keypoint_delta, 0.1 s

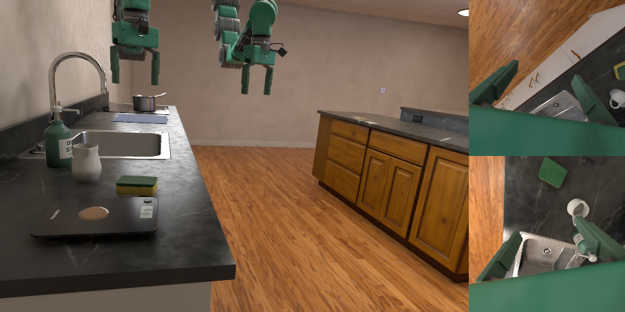R -267 26 863, 0 100 0, -71 0 -71, 104. L 77 38 1053, 0 100 0, -71 0 -71, 104. Base. Camera 1219, 2 25 97, 100 -7 0

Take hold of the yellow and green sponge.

R499501501501499501501499501 L499501501501500500501499500 B525488537
